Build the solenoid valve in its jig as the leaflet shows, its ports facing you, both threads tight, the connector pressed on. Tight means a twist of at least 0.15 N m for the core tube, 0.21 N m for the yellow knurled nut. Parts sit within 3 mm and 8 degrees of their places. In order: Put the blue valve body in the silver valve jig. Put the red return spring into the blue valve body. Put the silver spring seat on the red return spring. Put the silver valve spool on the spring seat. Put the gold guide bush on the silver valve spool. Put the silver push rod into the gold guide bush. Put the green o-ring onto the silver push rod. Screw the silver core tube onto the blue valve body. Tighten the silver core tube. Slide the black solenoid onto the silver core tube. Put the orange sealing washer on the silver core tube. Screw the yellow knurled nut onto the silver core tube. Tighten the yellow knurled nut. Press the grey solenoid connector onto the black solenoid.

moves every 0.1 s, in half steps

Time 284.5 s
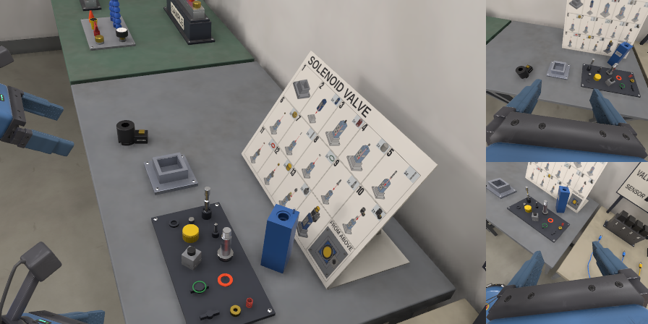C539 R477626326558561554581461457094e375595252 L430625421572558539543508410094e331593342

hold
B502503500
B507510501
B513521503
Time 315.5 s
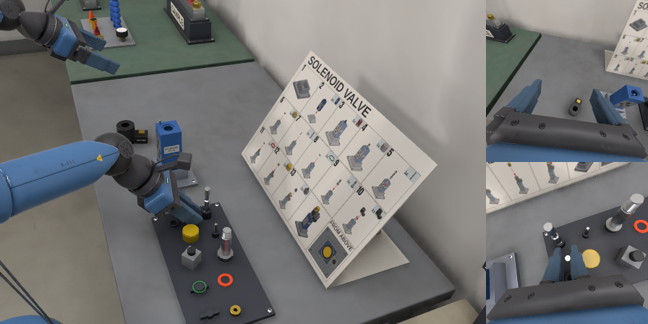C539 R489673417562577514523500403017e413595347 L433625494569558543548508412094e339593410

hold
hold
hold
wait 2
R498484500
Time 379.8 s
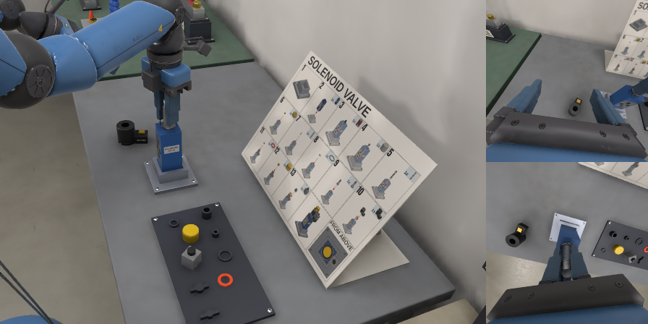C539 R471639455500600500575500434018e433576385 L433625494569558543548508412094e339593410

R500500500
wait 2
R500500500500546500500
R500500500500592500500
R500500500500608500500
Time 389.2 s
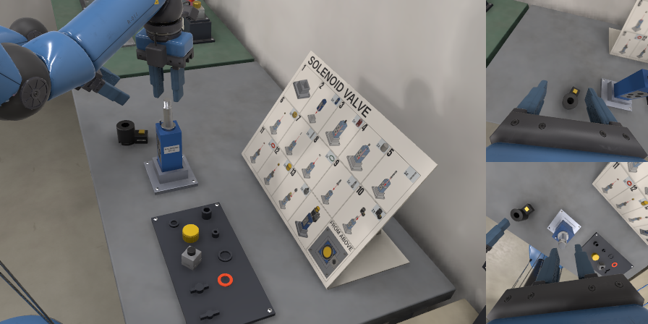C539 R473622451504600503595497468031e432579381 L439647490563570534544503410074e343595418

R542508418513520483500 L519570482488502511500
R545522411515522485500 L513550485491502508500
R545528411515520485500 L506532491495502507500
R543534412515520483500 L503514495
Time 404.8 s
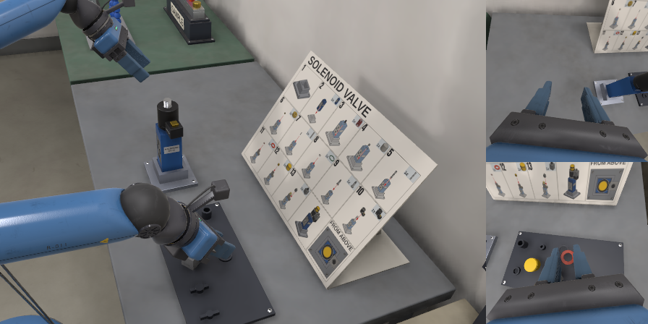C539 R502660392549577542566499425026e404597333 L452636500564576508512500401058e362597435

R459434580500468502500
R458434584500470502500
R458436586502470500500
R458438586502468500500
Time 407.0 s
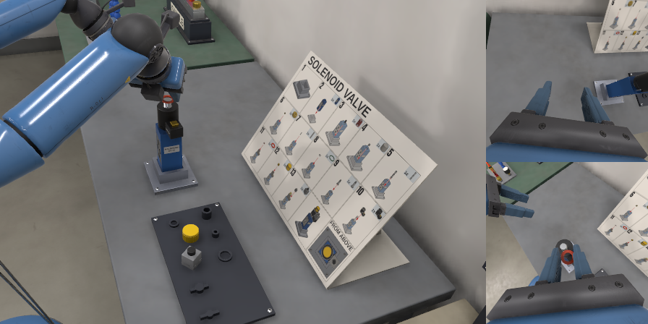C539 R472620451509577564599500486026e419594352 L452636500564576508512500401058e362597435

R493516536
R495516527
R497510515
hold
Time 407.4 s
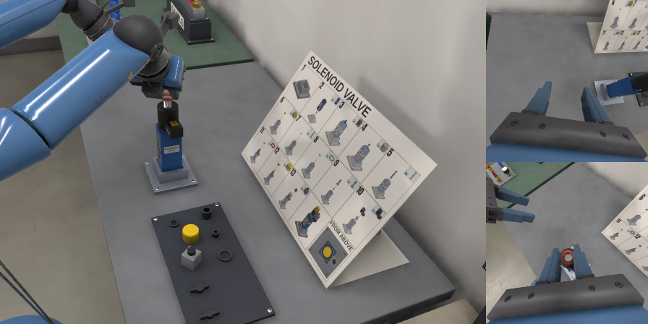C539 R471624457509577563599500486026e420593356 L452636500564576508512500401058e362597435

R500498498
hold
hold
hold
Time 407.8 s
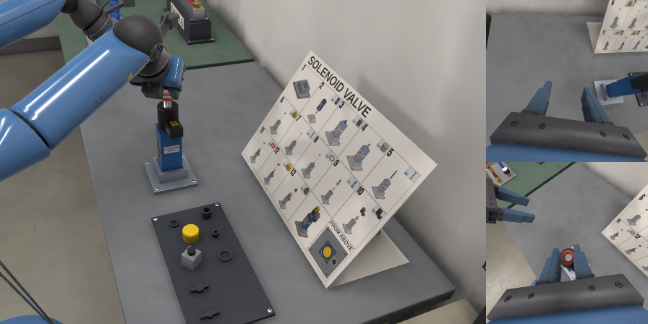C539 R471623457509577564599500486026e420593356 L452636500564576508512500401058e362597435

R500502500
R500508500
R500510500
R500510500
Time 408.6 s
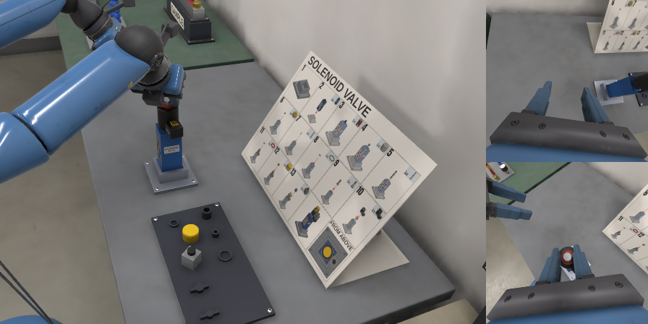C539 R472628457509577564599500486026e420593355 L452636500564576508512500401058e362597435

hold
hold
R500498500500500500510
R500498500500500500505
hold
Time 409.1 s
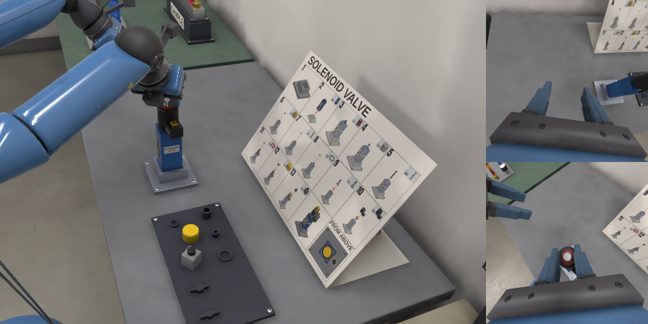C539 R472628457509577564599500486035e420593355 L452636500564576508512500401058e362597435

hold
hold
hold
hold
hold
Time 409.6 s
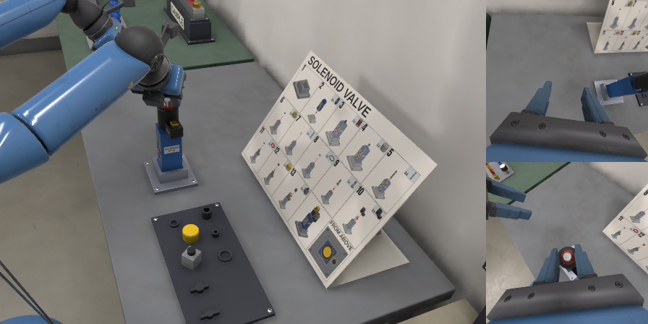C539 R472628457509577564599500486031e420593355 L452636500564576508512500401058e362597435

R498482500
R500466498500498500517
R505470485495494497500
R510486469488488492500
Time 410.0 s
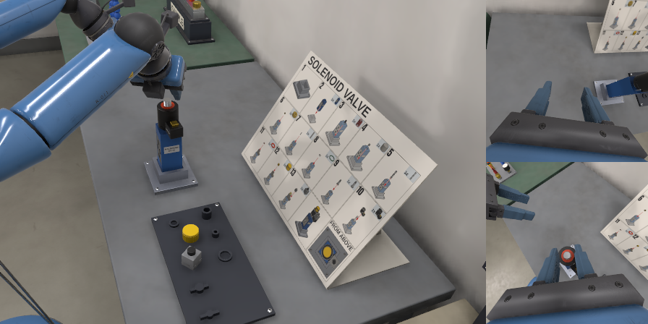C539 R472622455509578562599498489035e421593355 L452636500564576508512500401058e362597435

R515508454481480488500
R519524443479476486500
R521536441479474486500
R521540441477474486500
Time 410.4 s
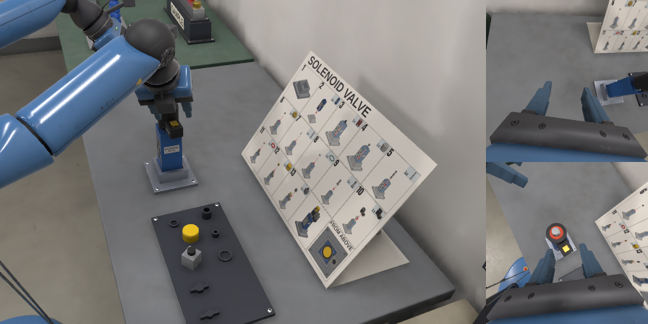C539 R476628442507586550599487509048e421593353 L452636500564576508512500401058e362597435

R519544441477474488500
R517546441477472488500
R517546443478470490500
R517546445478470492500
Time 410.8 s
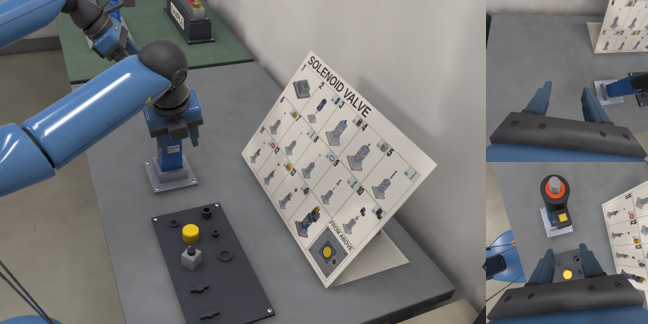C539 R480638430504593536593483533048e422593352 L452636500564576508512500401058e362597435

R519548445476472493500
R518550447476472493500
R516550450478470494500
R514552450479468496500
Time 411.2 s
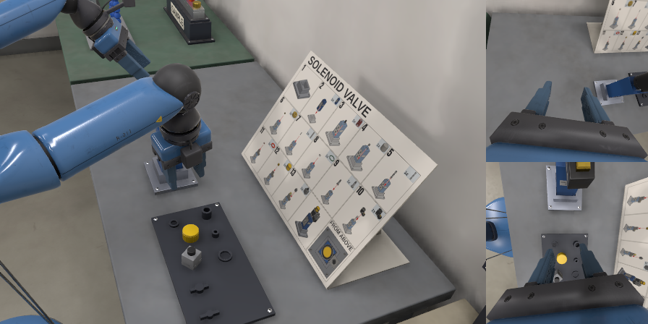C539 R484650418502598521582486556048e424593352 L452636500564576508512500401058e362597435

R515552452479468496500
R514554456479470498500
R511554463479472498500
R508552470482474500500
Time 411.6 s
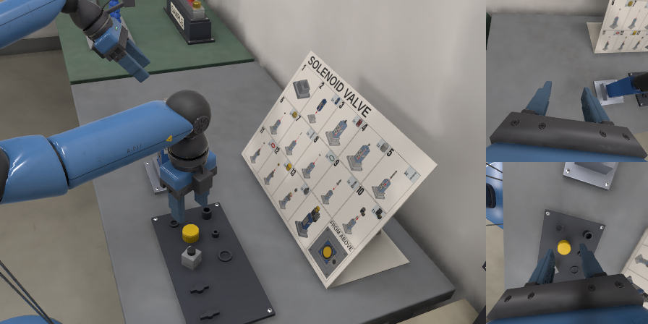C539 R487662409500600505567496575048e427592353 L452636500564576508512500401058e362597435

R504540481488480500500
R502524491492488500500
R501512496496494499500
hold
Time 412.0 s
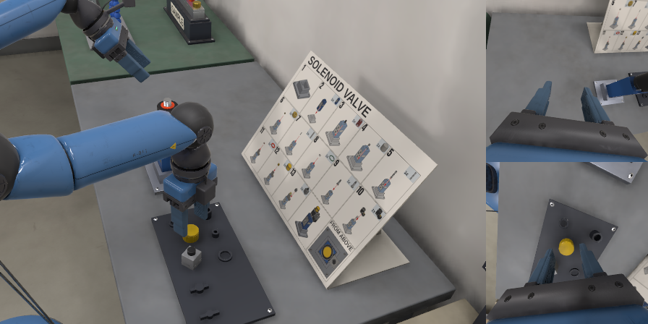C539 R487667407500600500560500580048e429591355 L452636500564576508512500401058e362597435

hold
hold
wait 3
R498512498
R498524498
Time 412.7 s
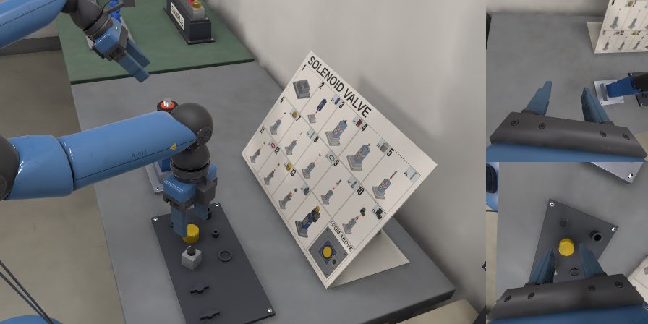C539 R487668407500600500560500580048e429591355 L452636500564576508512500401058e362597435

R500526500
R500522500
R500518500
R500514500
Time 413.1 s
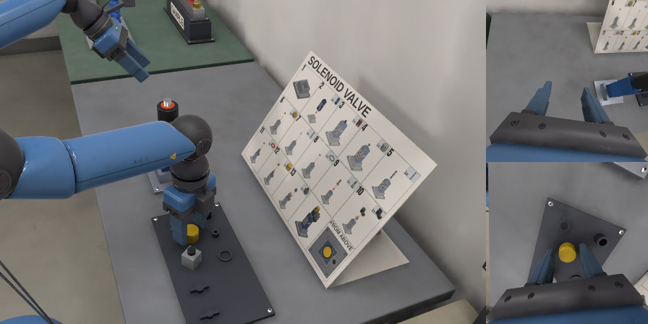C539 R487673407500600500560500580048e430590356 L452636500564576508512500401058e362597435

R500508500
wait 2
R500500500500500500460
R500500500500500500460
R500500500500500500460
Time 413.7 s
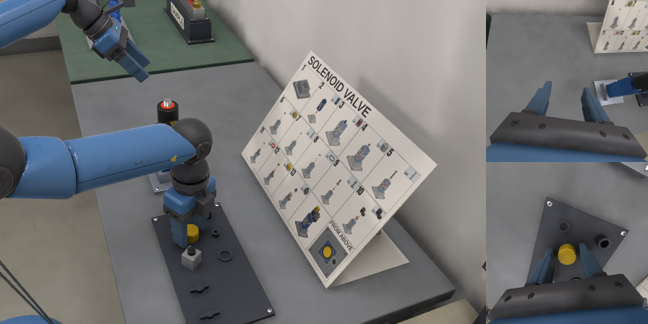C539 R487674407500600500560500580048e430590356 L452636500564576508512500401058e362597435

hold
R498498500500500500460
R500498500500500500469
hold
hold
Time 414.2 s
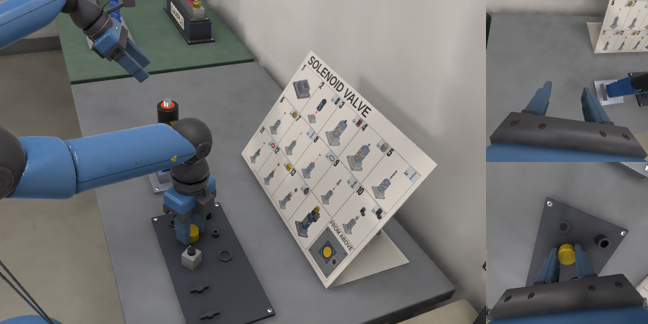C539 R487674407500600500560500580030e430590357 L452636500564576508512500401058e362597435

hold
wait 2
R498490500
R498478498
R500472498
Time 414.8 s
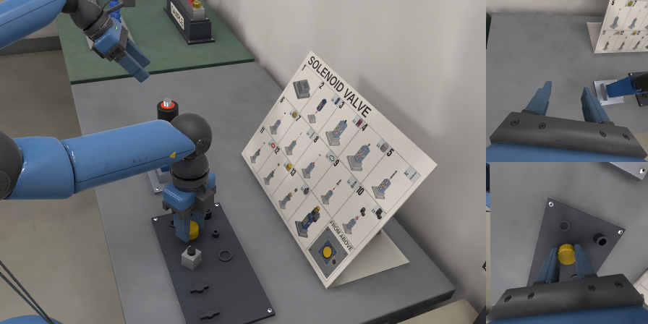C539 R487671407500600500560500580030e430591356 L452636500564576508512500401058e362597435

R500466502502496500500
R500454510506472491500
R498444521511446482500
R495436534513430475500
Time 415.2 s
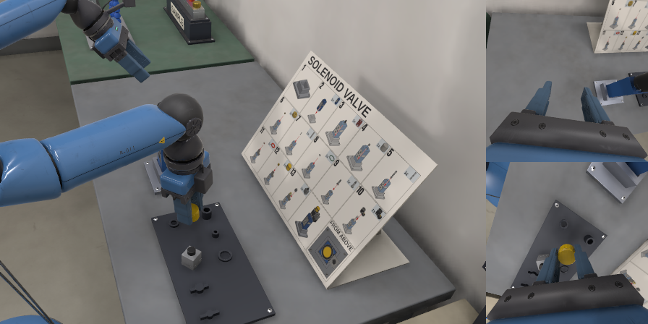C539 R487661410509599507535490593030e425593352 L452636500564576508512500401058e362597435

R491432545513420473500
R488430551509414472500
R487430556504414471500
R484432560500414471500
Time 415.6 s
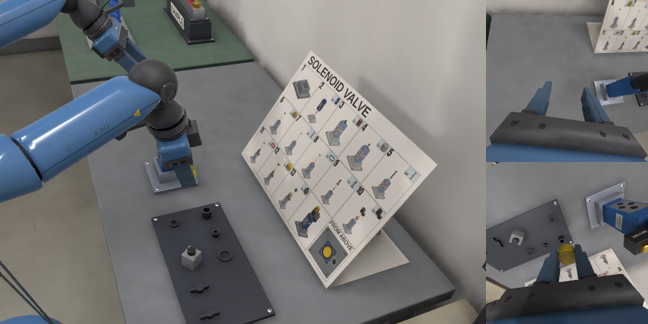C539 R484645422521595522469485594030e419594349 L452636500564576508512500401058e362597435

R482436563493414475500
R480438563488414480500
R478440564482414483500
R476444562477414488500
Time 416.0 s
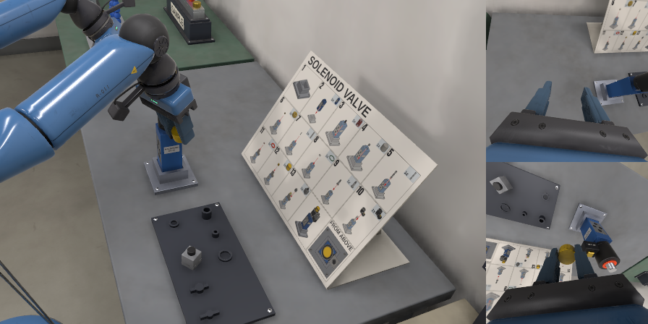C539 R480632436519595525417502556030e421593356 L452636500564576508512500401058e362597435

R474446562472414493500
R474450562469414498500
R474458561468416502500
R475472556473426506500
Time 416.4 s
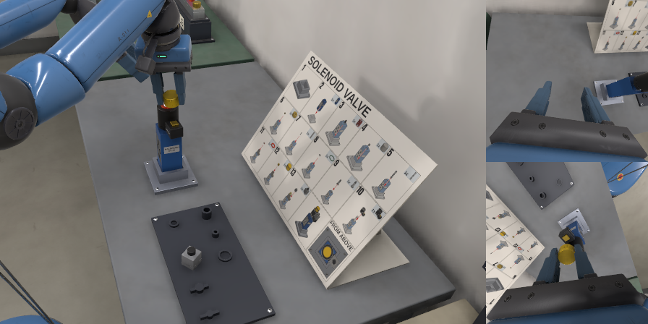C539 R474622449507599511401508493030e429584374 L452636500564576508512500401058e362597435

R479486547477440509500
R486504529483456508500
R492514512489470504500
R498512502495484503500
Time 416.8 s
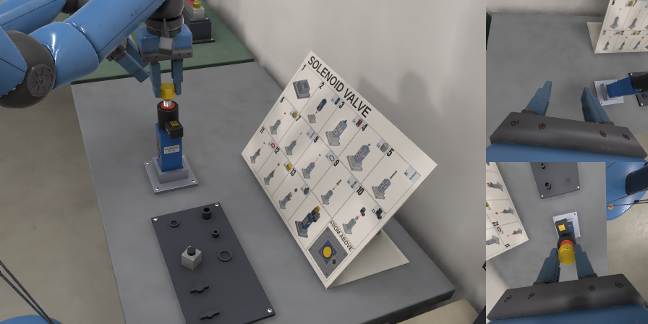C539 R471623455500600500407500463030e433576385 L452636500564576508512500401058e362597435

R500502500
hold
hold
hold
hold
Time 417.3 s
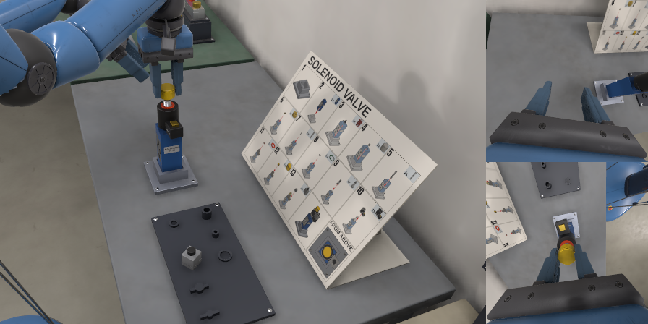C539 R471623455500600500407500463030e433575386 L452636500564576508512500401058e362597435

hold
R500502500
R500506500
R500508500
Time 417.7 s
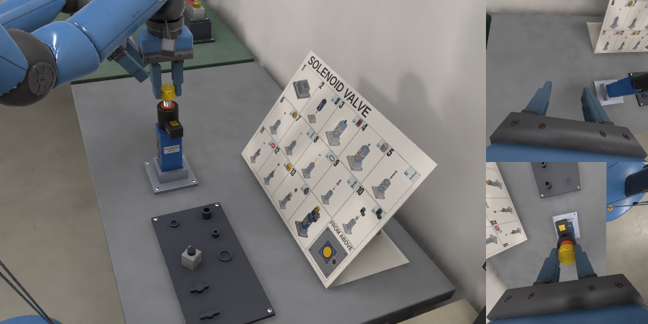C539 R471624455500600500407500463030e433575386 L452636500564576508512500401058e362597435

R500510498
R500510498
R500510500
R500510500
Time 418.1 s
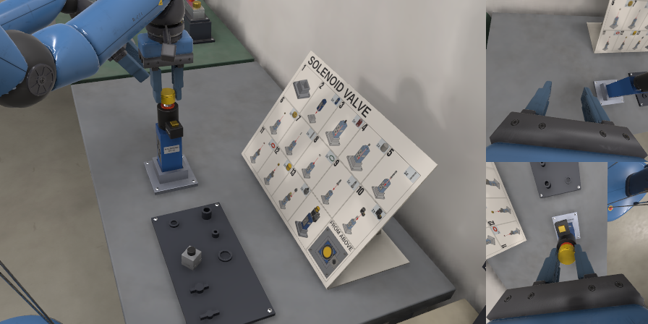C539 R471626455500600500407500463030e433575385 L452636500564576508512500401058e362597435

R500506500
hold
hold
hold
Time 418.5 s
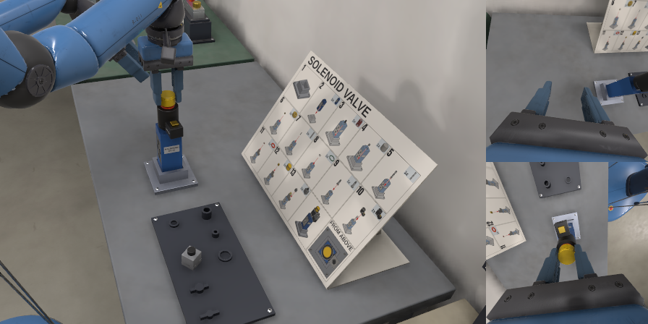C539 R471627455500600500407500463030e433575385 L452636500564576508512500401058e362597435

R500500500500542500500
R500500500500584500500
R500500500500598500500
R500500500500598500500
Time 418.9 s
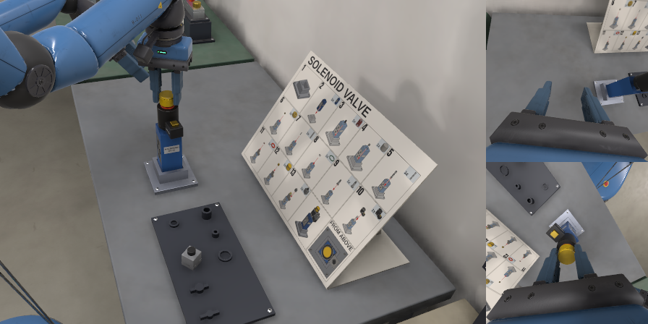C539 R471627455500600500402500521030e433576385 L452636500564576508512500401058e362597435

R500500502500600500500
R500500502500600500500
R500500500500600500500
R500500500500600500500
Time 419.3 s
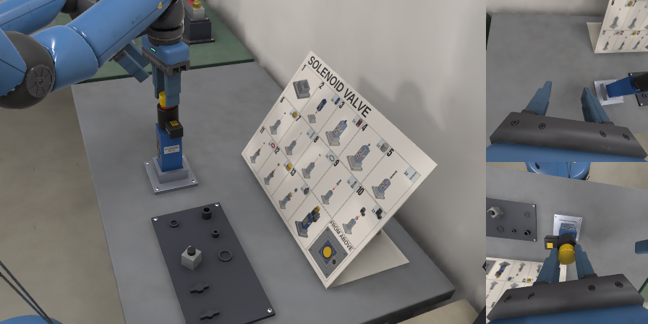C539 R471627455500600500444500583030e433576385 L452636500564576508512500401058e362597435

R500500500500600500500
R500500500500600500500
R500500500500600500500
R500500500500600500500
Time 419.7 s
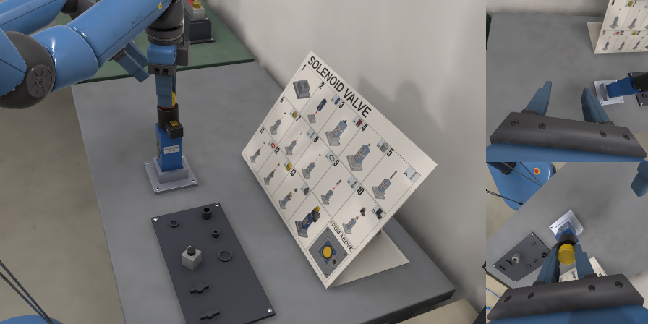C539 R471627455500600500516500599030e433576385 L452636500564576508512500401058e362597435

R500500500500600500500
R500500500500598500500
R500500500500598500500
R500500500500600500500
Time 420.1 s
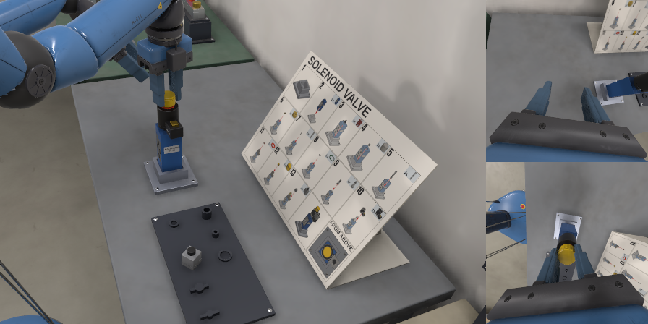C539 R471627455500600500580500561030e433576385 L452636500564576508512500401058e362597435

R500500500500600500500
R500500500500600500500
R500500500500600500500
R500500500500594500510
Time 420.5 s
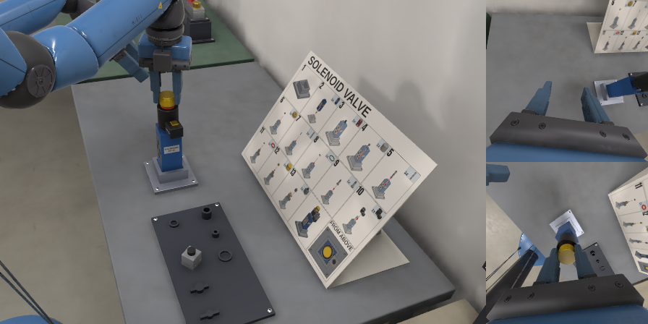C539 R471627455500600500599500489030e433576385 L452636500564576508512500401058e362597435

R500500500500558500507
hold
R500498500500502500500
R500498500500492500500
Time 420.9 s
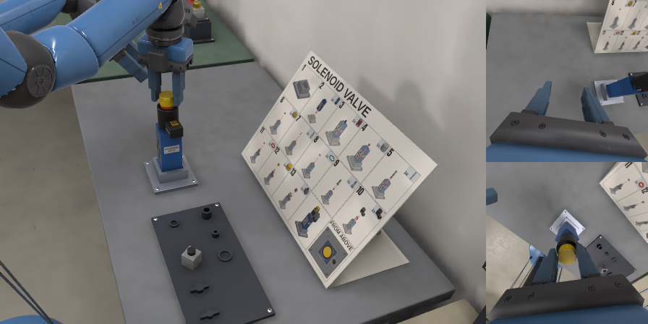C539 R471627455500600500596500473037e433575385 L452636500564576508512500401058e362597435

R500500498500454500500
R500500498500412500500
R500500500500394500500
R500498500500392500500
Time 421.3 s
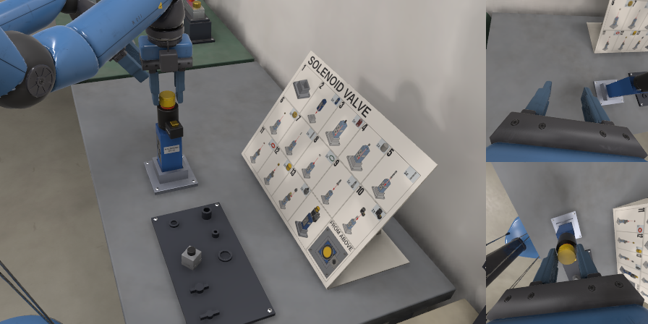C539 R471627455500600500593500537037e433575385 L452636500564576508512500401058e362597435

R498498500500390500500
R498500500500390500500
R500500498500392500500
R500500498500392500500
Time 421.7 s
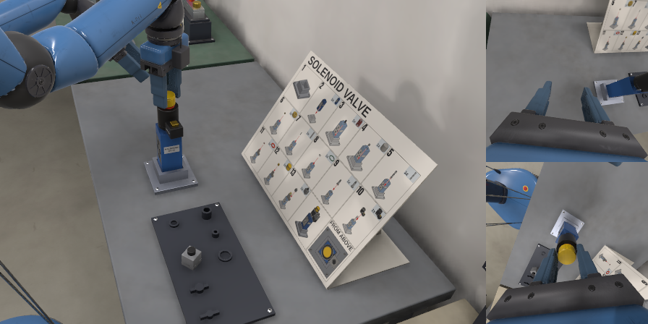C539 R471627455500600500535500594037e433576385 L452636500564576508512500401058e362597435

R500500500500390500500
R500500500500390500500
R500498500500390500500
R500498500500392500500
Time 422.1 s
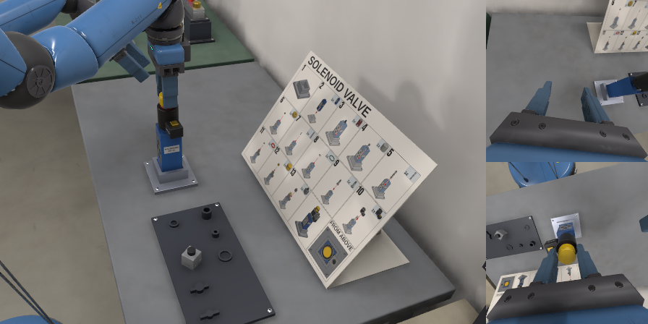C539 R471627455500600500454500589037e433576385 L452636500564576508512500401058e362597435

R500500500500392500500
R500500500500390500500
R500500500500390500500
R500500500500392500500
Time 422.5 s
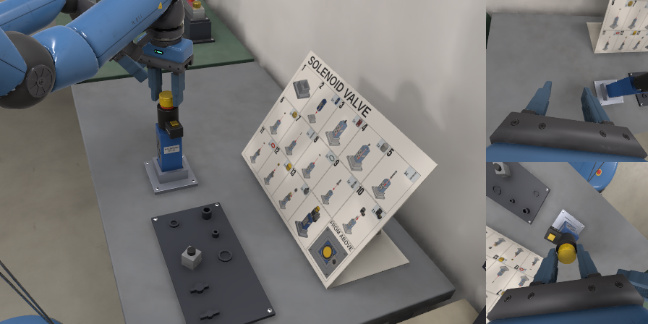C539 R471627455500600500403500526037e433576385 L452636500564576508512500401058e362597435

R500500498500392500500
R500498498500390500500
R500498500500390500500
R500500500500392500500
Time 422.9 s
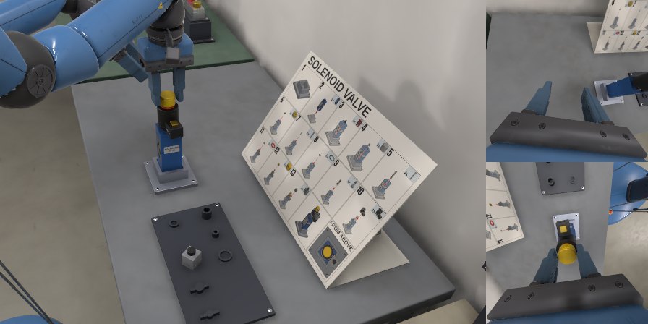C539 R471627455500600500416500446037e433575385 L452636500564576508512500401058e362597435

R500500500500392500500
R500500500500390500500
R500498500500390500500
R500498500502392500500
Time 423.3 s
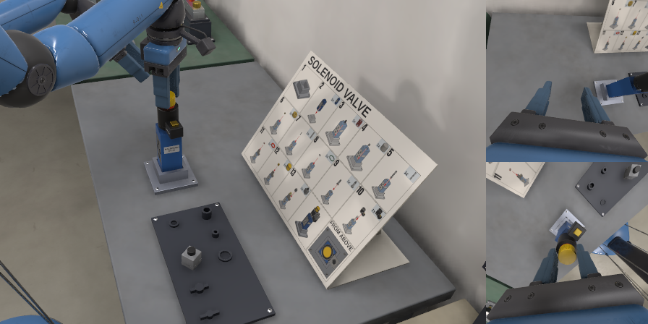C539 R471627455500600500483500401037e433575385 L452636500564576508512500401058e362597435

R498498500502392500500
R498500498500390500500
R500500498500390500500
R500500500500398500500
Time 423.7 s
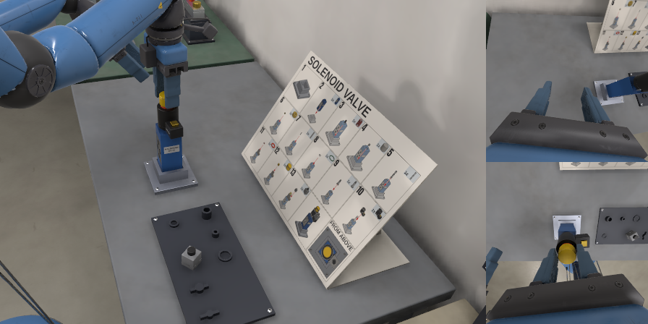C539 R471627455500600500561500421037e433575385 L452636500564576508512500401058e362597435

R500500500500438500500
R500500500500478500500
hold
R500498500500500500462
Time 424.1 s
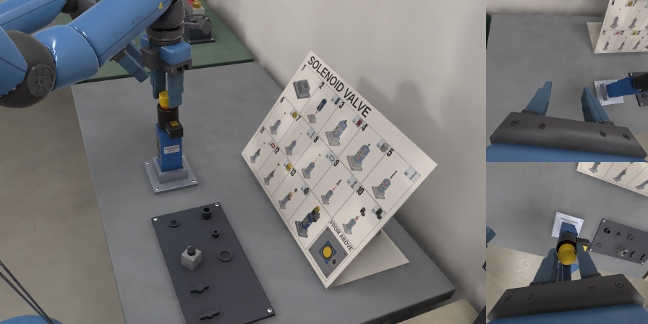C539 R471627455500600500575500434037e433575385 L452636500564576508512500401058e362597435

hold
hold
hold
hold
hold
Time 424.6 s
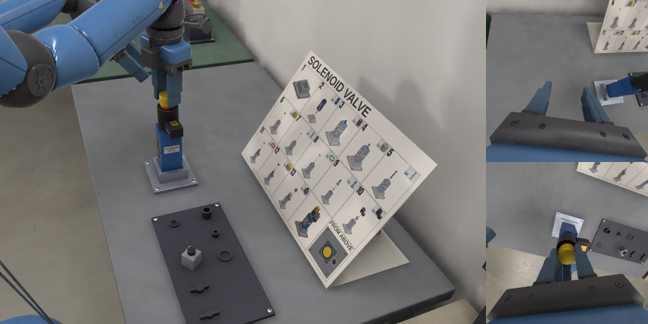C539 R471627455500600500575500434030e433575385 L452636500564576508512500401058e362597435

R500500500500546500500
R500500500500594500500
R500500500500608498500
R500500500500608498500
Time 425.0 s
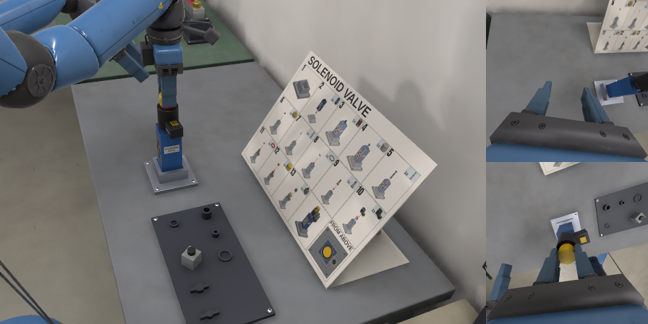C539 R471627455500600500519500402030e433575385 L452636500564576508512500401058e362597435

R500500500500610500500
R498500500500610500500
R498500500500608500500
R500500500500608500500
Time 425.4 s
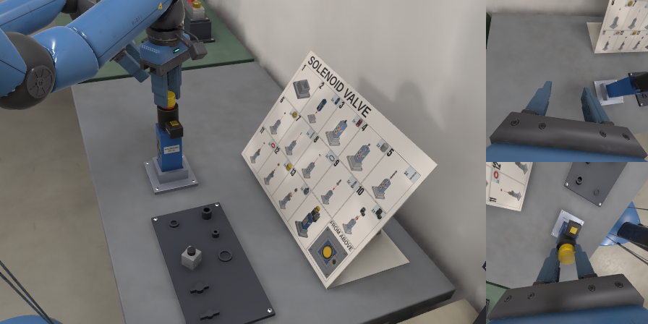C539 R471627455500600500440500420030e433576385 L452636500564576508512500401058e362597435

R500500500500610500500
R500500500500610500500
R500500500498610500500
R500500500498610500500
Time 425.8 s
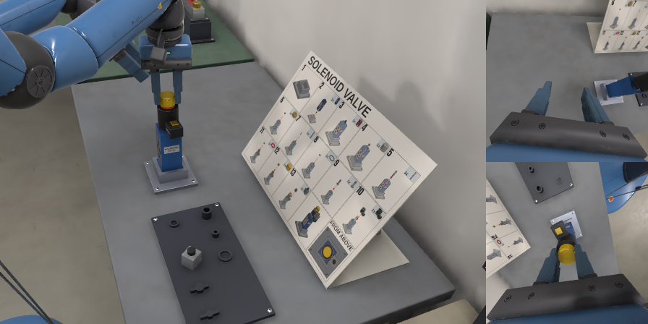C539 R471627455500600500400500491030e433576385 L452636500564576508512500401058e362597435

R500500500500610500500
R500500500500610500500
R500500500500608500500
R500500500500608500500
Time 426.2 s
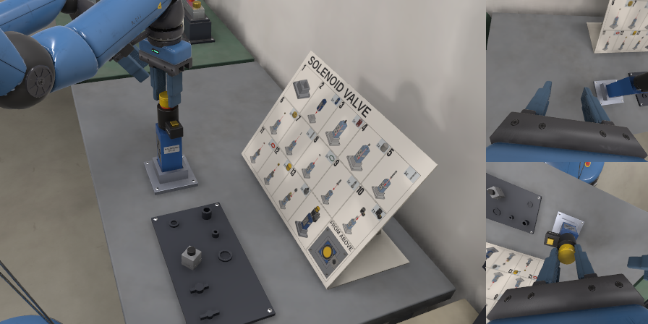C539 R471627455500600500426500567030e433576385 L452636500564576508512500401058e362597435

R500500500500610500500
R500500500500610500500
R500500500500610500500
R500500500500610500500
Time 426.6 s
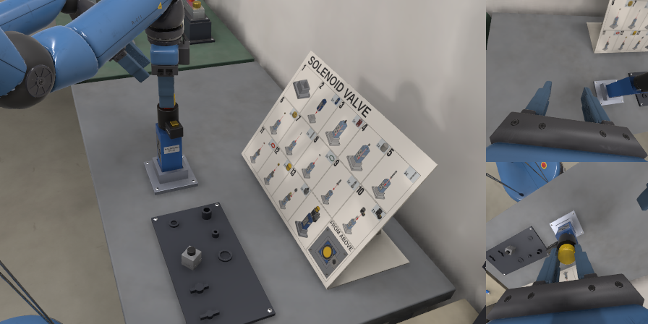C539 R471627455500600500500500600030e433576385 L452636500564576508512500401058e362597435

R500500500500608500500
R500500500500608500500
R500500500500610500500
R500500500500610500500
